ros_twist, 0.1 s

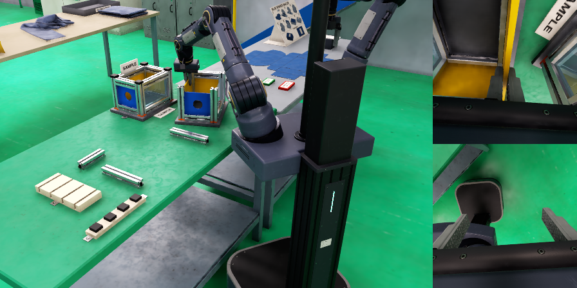R 333 -296 351, 0 0 -100, 0 -100 0, 110. L 653 218 142, 23 -15 -96, 54 84 0, 6. Base. Camera -1194 837 888, 81 -33 -49, -38 -92 0

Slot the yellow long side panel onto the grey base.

right_twist: {linear: {x: 0.000, y: 0.000, z: 0.000}, angular: {x: 0.00, y: 0.00, z: 0.00}}
right_gripper: {position: 0.110}
left_twist: {linear: {x: -0.004, y: -0.003, z: -0.021}, angular: {x: 0.00, y: 0.00, z: 0.00}}
left_gripper: {position: 0.000}
cmd_vel: {linear: {x: 0.000, y: 0.000}, angular: {z: 0.00}}
